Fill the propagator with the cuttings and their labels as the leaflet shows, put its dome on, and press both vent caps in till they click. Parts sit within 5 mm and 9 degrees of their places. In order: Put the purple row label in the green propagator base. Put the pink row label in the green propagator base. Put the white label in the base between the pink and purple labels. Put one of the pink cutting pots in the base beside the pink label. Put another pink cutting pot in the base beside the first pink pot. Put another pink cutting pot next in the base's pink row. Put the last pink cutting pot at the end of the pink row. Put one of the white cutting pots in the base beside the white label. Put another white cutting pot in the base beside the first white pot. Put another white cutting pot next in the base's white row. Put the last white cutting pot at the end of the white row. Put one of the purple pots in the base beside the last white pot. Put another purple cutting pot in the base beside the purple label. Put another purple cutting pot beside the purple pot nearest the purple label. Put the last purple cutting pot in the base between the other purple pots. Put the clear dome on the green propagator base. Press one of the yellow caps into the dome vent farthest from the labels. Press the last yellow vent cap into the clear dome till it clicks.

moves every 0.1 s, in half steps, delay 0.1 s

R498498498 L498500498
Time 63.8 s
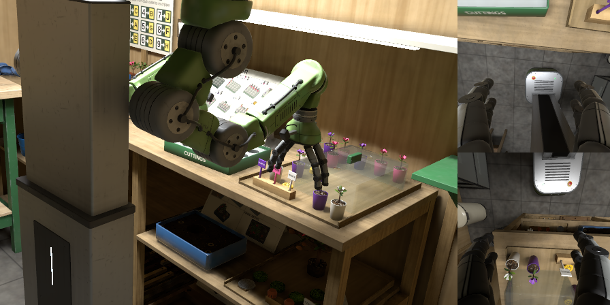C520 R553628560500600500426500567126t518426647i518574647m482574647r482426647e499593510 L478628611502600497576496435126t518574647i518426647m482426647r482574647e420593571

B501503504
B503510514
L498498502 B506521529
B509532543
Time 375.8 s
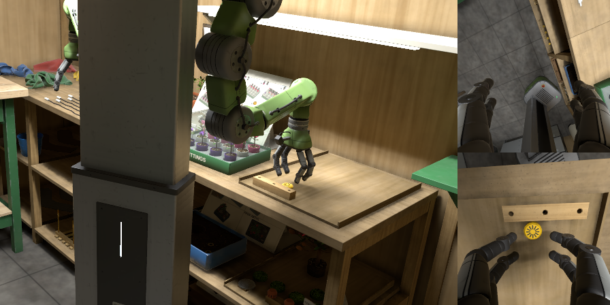C520 R559649615500600500433500574053t518465647i518534646m482534647r482466647e506596558 L380608680504600501593496536126t518574647i518426647m482426647r482574647e412571616

hold
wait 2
R502502498
R502504498
R502508498
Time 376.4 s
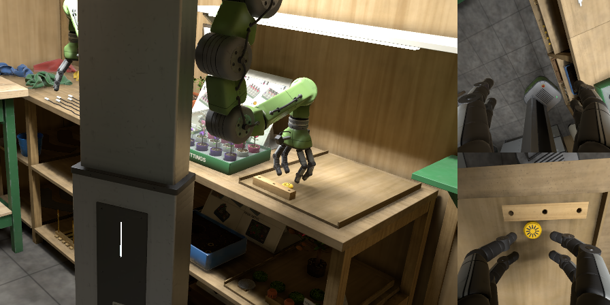C520 R559649615500600500433500574053t518465647i518534646m482534647r482466647e506596558 L380608680504600501593496536126t518574647i518426647m482426647r482574647e412571616

R500510498t500501500i500498500m500498500r500502500
R500510498i500499500m500499500r500501500
R500510496
R502510496t500501500i500499500m500499500r500501500
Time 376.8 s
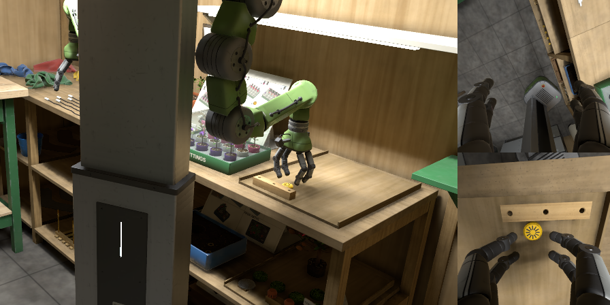C520 R559651615500600500433500574052t518466647i518534646m482533647r482466647e506596558 L380608680504600501593496536126t518574647i518426647m482426647r482574647e412571616

R502512498t500501500
R500512500
R500510498t500501500i500498500m500498500r500502500
R500510498i500499500m500499500r500501500
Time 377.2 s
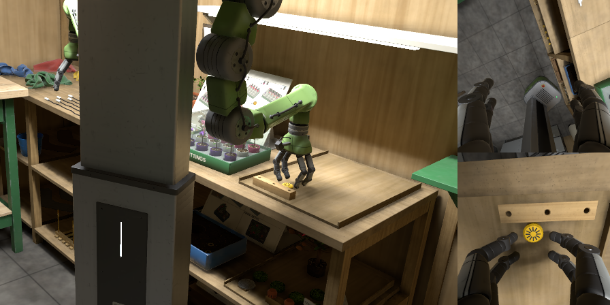C520 R560654615500600500433500574050t518467647i518533647m482532647r482467647e506597558 L380608680504600501593496536126t518574647i518426647m482426647r482574647e412571616

R500512498
R500510498m500501500
R500506498
hold
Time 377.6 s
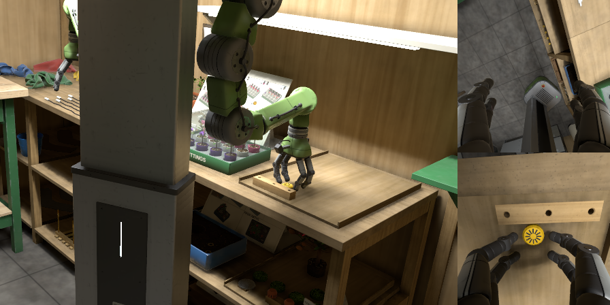C520 R560656615500600500433500574049t518467647i518532647m482532647r482468647e506597558 L380608680504600501593496536126t518574647i518426647m482426647r482574647e412571616

hold
Rt500501500m500499500
Rt500505500i500495500m500495500r500505500
Rt500505500
Rt500505500i500495500m500495500r500505500
Rt500505500i500495500m500495500r500505500
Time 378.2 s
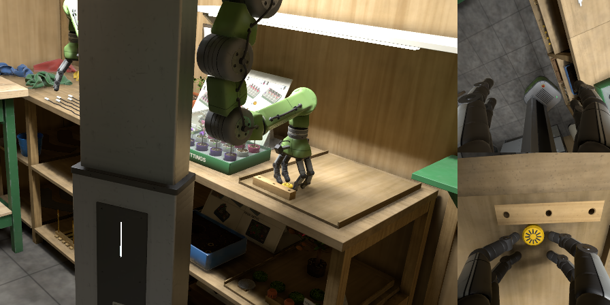C520 R560656615500600500433500574042t518471647i518529647m482529647r482471647e506597558 L380608680504600501593496536126t518574647i518426647m482426647r482574647e412571616

Rt500505500i500495500m500495500r500505500
Rt500505500i500495500m500495500r500505500
Rt500501500i500500499m500495500r500505500
Ri500500499m500495500r500505500
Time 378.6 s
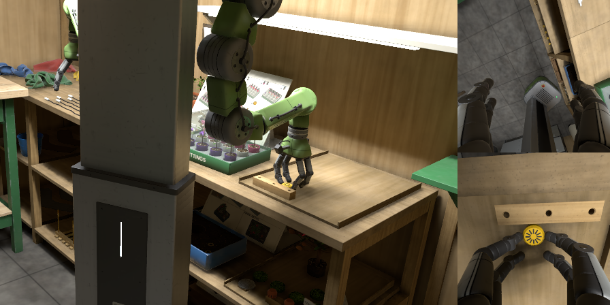C520 R560656615500600500433500574033t518476647i518525647m482523647r482477647e505597558 L380608680504600501593496536126t518574647i518426647m482426647r482574647e412571616

Rm500495500r500505500
Ri500500501m500495500r500505500
Rm500495500r500505500
Rm500495500r500505500
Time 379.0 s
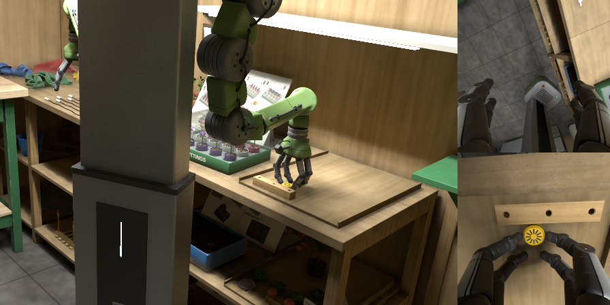C520 R560656615500600500433500574035t518476647i518526646m482517647r482483647e506597558 L380608680504600501593496536126t518574647i518426647m482426647r482574647e412571616

Rm500495500r500505500
Rm500495500r500505500
Rm500494500r500505500
Rm500494500r500505500
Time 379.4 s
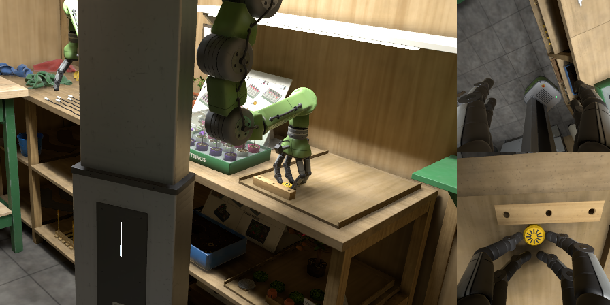C520 R560656615500600500433500574035t518476647i518526647m482512647r482488647e506597558 L380608680504600501593496536126t518574647i518426647m482426647r482574647e412571616

Rm500494500r500505500
Rt500506498i500491497m500493497r500506497
Rt500516494i500476491m500481488r500519489
Rt500525489i500465484m500470479r500530479
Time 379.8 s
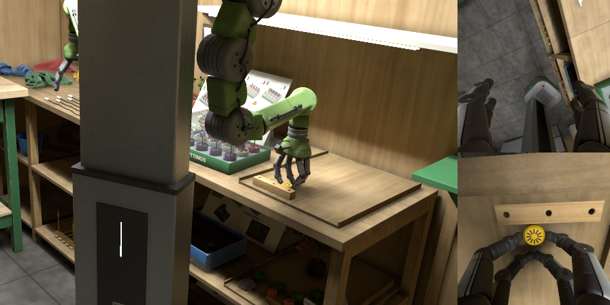C520 R560656615500600500433500574033t518476647i518526647m482506647r482493647e506597558 L380608680504600501593496536126t518574647i518426647m482426647r482574647e412571616

hold
Rt500524490i500466485m500471481r500529481
Rt500524490i500465484m500470480r500530481
Rt500525489r500530480
R502498498i500464483m500469479r500531480
R502496498i500463483r500531479
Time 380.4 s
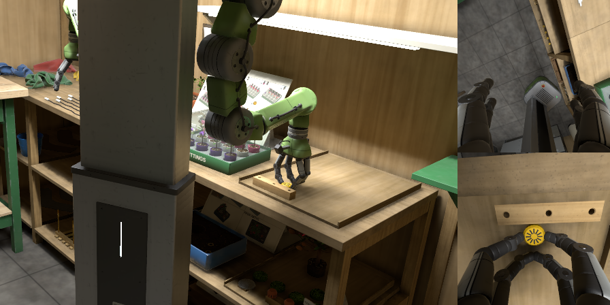C520 R560656615500600500433500574029t518479646i518524646m482504645r482495645e505597558 L380608680504600501593496536126t518574647i518426647m482426647r482574647e412571616

R502492498t500526488i500463482m500468478r500532478
R500488498i500462482m500468477
R500486498
R500484498
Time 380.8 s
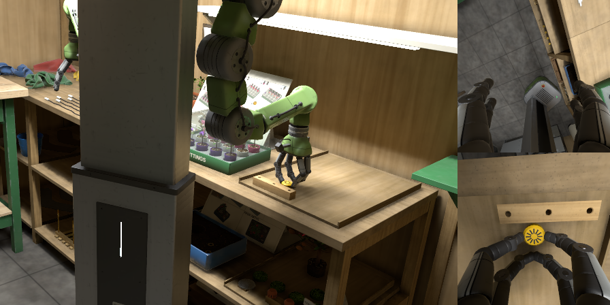C520 R560654615500600500433500574029t518479646i518524646m482504645r482495645e506597558 L380608680504600501593496536126t518574647i518426647m482426647r482574647e412571616

R500486498
R500490498
hold
hold
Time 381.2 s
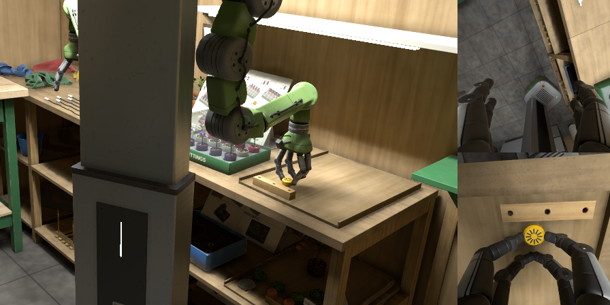C520 R560652615500600500433500574029t518479646i518524646m482504645r482495645e506597558 L380608680504600501593496536126t518574647i518426647m482426647r482574647e412571616

R500498498
hold
hold
R496492504
R492482512
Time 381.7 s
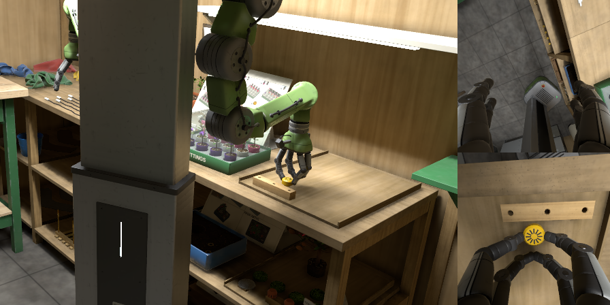C520 R560652615500600500433500574029t518479646i518524646m482504645r482495645e506597559 L380608680504600501593496536126t518574647i518426647m482426647r482574647e412571616

R488470520
R482462528500498502500
R476454540
R470450548500498500500
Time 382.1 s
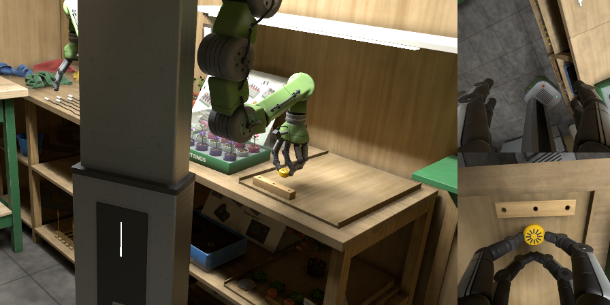C520 R557645620500600500433500574029t518479646i518524646m482504645r482495645e508596560 L380608680504600501593496536126t518574647i518426647m482426647r482574647e412571616

R465448552500498500500
R463448554
R463448554500498502500
R463450552502496502500
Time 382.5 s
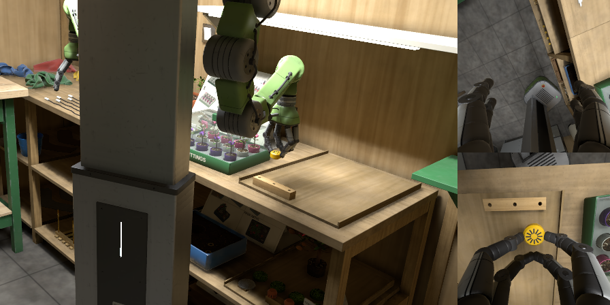C520 R549635631501600500432501573029t518479646i518523646m482504645r482495645e512594564 L380608680503600501593496536126t518574647i518426647m482426647r482574647e412571616

R465452552
R463452552
R461456554500498500500
R457462556
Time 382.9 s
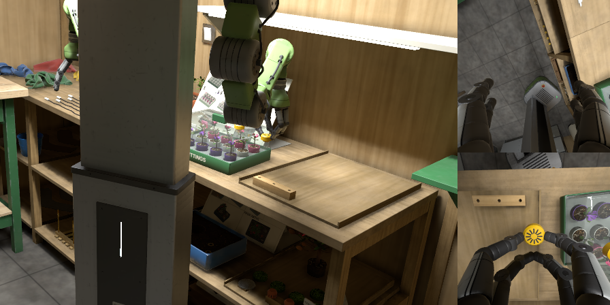C520 R542625642500600500431500572029t518479646i518523646m482504645r482495645e515590572 L380608680503600501593497536126t518574647i518426647m482426647r482574647e412571616

R457470560500498502500
R455476562502498502500
R453484564502496500500
R451490564
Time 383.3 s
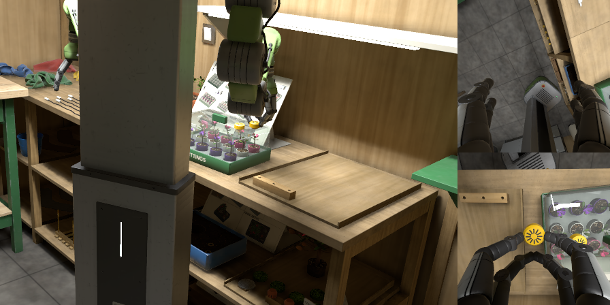C520 R533619655500600500429501571029t518479646i518523646m482504645r482495645e517585583 L380609680503600501593497536126t518574647i518426647m482426647r482574647e412571616

R451492562
R451494560502498502500
R451492562
R449492563502498502500
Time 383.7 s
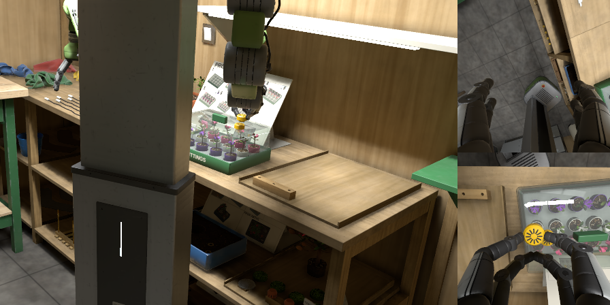C520 R522618668501600499428501570029t518479646i518523646m482504645r482495645e516584594 L380608680503600501593496536126t518574647i518426647m482426647r482574647e412571616

R449494563502498500500
R449496561502496500500
R447498559
R445498557
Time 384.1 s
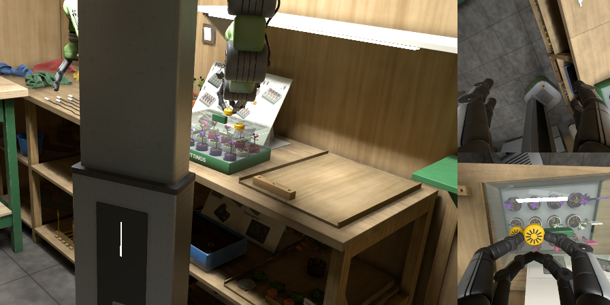C520 R511617682501600499427501568029t518479646i518523646m482504645r482495645e513582607 L380609680503600501593496536126t518574647i518426647m482426647r482574647e412571616

R443498555502498502500
R443496551
R443496551502498500500
R443498553502498500500
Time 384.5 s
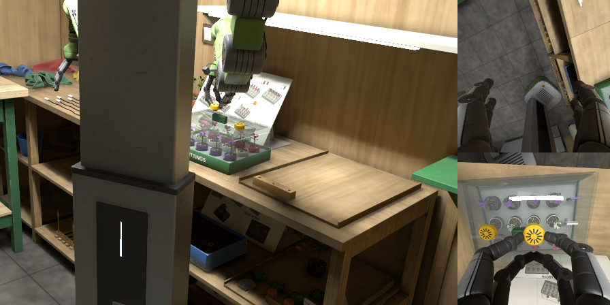C520 R499617694500600499426501567029t518479646i518523646m482504645r482495645e508578619 L380609680504600501593496536126t518574647i518426647m482426647r482574647e412571616

R450500547
R460500540504498502500
R472500530
R482500520
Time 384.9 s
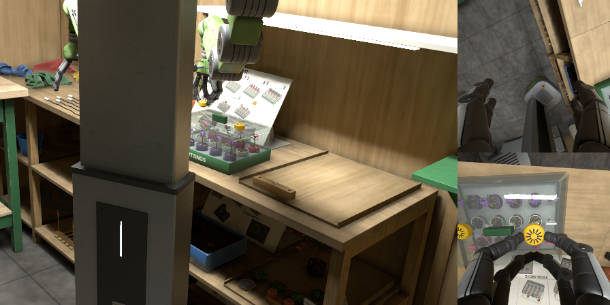C520 R489617703501600499425501566029t518479646i518523646m482504645r482495645e502572628 L380609680504600501593496536126t518574647i518426647m482426647r482574647e412571616

R492500508
Re498472502
hold
Re500472500
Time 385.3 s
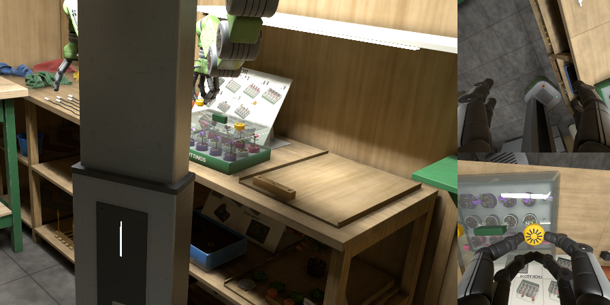C520 R487618706500600500425500566029t518479646i518523646m482504645r482495645e501570630 L380609680504600501593496536126t518574647i518426647m482426647r482574647e412571616

Re500472500
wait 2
R504500496
Re500472500
Re500456498
